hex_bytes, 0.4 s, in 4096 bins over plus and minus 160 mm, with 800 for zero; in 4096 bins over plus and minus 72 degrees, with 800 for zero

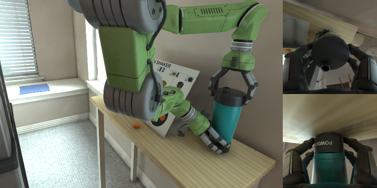R 313 391 585, 78 62 -6, 8 0 100, 69, tips 19 -45 147, 18 40 146, -18 40 147, -18 -43 147. L 315 207 585, 0 100 0, 76 0 -65, 87, tips 19 53 147, 18 -50 147, -18 -52 147, -18 52 147. Base. Camera 420, 2 35 94, 100 -5 0

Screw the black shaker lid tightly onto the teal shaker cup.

8008008008008008009148008008008008008008008008008008008007FD802803806800D1C6DF800800800800800800800800800800800800800800800
